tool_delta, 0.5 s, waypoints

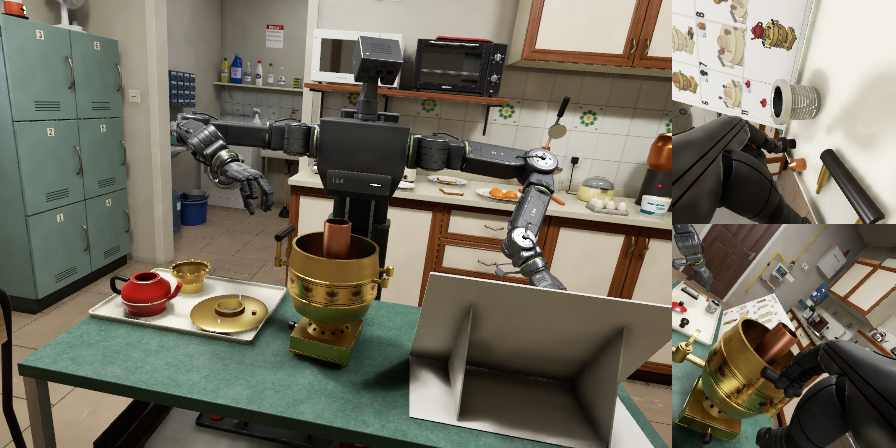R -155 251 918, 31 93 -20, 77 -37 -51, 36, tips 13 15 104, 20 64 105, 6 64 105, -8 34 55, -18 33 50. L 583 462 907, 62 78 -11, 17 1 99, 59, tips 12 10 103, 12 -86 105, 5 -37 62, -9 -34 55, -18 -33 50. Base. Camera 532, 2 29 96, 100 -8 0

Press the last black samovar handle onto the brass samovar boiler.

R500500499500500500499t500500500r500500500l500500500 L516504515500500500499t499501500i500498499m500501500r500500500l500501500
